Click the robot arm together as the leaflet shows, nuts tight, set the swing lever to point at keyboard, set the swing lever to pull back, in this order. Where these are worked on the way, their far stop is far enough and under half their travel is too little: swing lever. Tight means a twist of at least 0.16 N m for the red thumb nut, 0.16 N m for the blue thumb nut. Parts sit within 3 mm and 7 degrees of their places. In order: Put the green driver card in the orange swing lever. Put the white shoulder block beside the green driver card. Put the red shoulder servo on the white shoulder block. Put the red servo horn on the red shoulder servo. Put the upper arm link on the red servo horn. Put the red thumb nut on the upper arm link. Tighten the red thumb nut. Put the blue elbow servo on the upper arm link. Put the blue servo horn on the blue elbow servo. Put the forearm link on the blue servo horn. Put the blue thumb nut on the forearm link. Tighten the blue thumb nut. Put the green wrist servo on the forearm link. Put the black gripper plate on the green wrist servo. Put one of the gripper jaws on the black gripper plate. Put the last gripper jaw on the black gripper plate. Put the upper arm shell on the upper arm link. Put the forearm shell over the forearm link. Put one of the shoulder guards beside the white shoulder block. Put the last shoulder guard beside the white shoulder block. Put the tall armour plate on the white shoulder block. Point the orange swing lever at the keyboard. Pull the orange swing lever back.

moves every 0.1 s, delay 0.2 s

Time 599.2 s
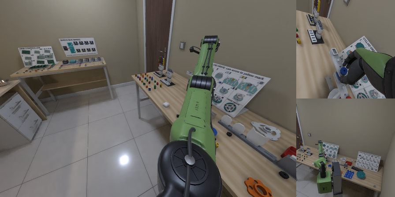C535 R589566419497600491550510586034t515522624i523571625m507571625r490540566e555550343 E440535

hold
R499500500
R498500501t500503500i500496500m500495500
Rt500504500i500495500
Rt500504500i500495500m500494500
Rt500504500i500495500m500494500
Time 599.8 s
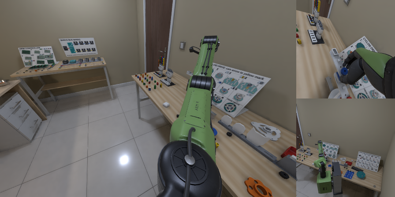C535 R589566419497600491550510586028t515525624i523568625m507568626r490540566e555550343 E440535

Rt500504500i500495500m500494500
Rt499504500i500495500m499499500
Rt499499500i500494500
Rt500506499i500496499m499494498
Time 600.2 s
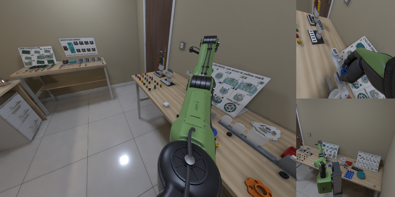C535 R589566419497600491550510586020t515528624i524562626m507563626r490540566e555550343 E440535

Rt502521493i498490496m500487495r500500498
Rt504533486i497485493m499483492r500500497
Rt503528489i498487495m499487494r500500497
Rt503526490m500487494r500500497
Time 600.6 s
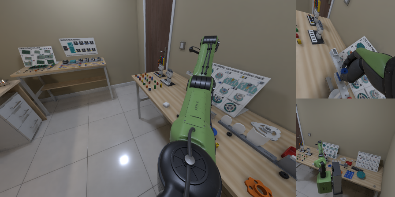C535 R589566419497600491550510586016t516530624i524561625m506561625r490540564e555550343 E440535

Rr500500497
Rr500500497
hold
Rt502526490r500501497
